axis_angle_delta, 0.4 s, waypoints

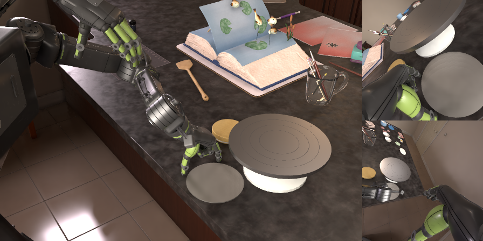R 358 -3 414, 0 0 -100, 100 0 0, 96, tips 15 -12 123, 21 106 124, 4 106 125, -13 107 122, -28 104 102. L 523 173 11, -1 0 -100, -78 -62 1, 64, tips 16 6 124, 15 -103 124, 6 -43 74, -10 -40 66, -21 -39 60. Camera 644 -732 794, -16 81 -57, 98 18 -1

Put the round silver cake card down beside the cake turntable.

right position: 0.0 0.0 0.0
left position: -0.1 0.1 -0.3; rotation: 0.66 0.75 -0.01 0.3; gripper: 6.0; thumb: -0.2 -0.1 0.0; index: 0.0 0.6 0.2; middle: 0.0 0.0 0.0; ring: 0.0 0.0 0.1; little: 0.1 0.0 0.0
